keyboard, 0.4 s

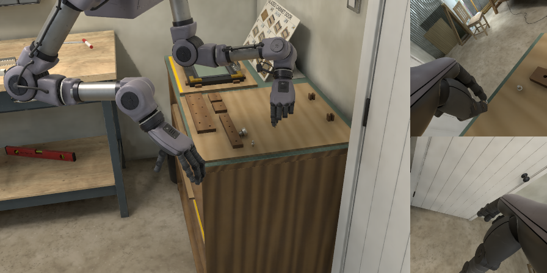R -93 670 970, -5 100 -9, 96 2 -29, 96, tips 15 -12 123, 26 105 124, 5 106 125, -16 106 122, -40 102 103. L 204 741 1346, 0 100 0, 17 0 99, 0, tips 15 -39 125, 21 -55 126, 5 -43 68, -12 -41 60, -27 -39 55. Base. Camera 843, -2 51 86, 100 4 0

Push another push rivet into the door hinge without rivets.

B 14 9 0.0
